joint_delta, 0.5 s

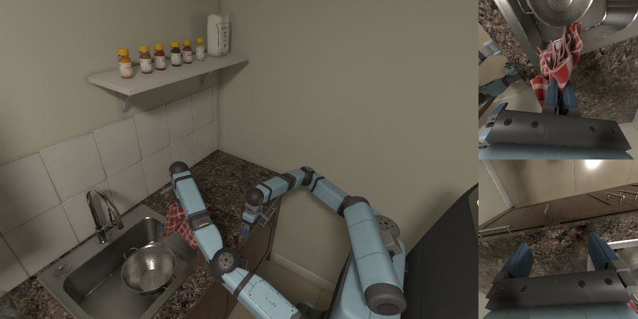R joints 92 26 -79 103 -85 101 -102, 537 -69 1054, 0 0 -100, 0 100 0, 94. L joints 102 -2 -77 27 84 -106 -91, 804 81 1156, 0 0 -100, 86 -50 0, 7. Torso joints 213. Camera 200 655 1921, 42 -72 -54, -84 -53 6

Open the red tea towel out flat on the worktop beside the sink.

R496501498502496497500500 L496502500506500502504497 T557
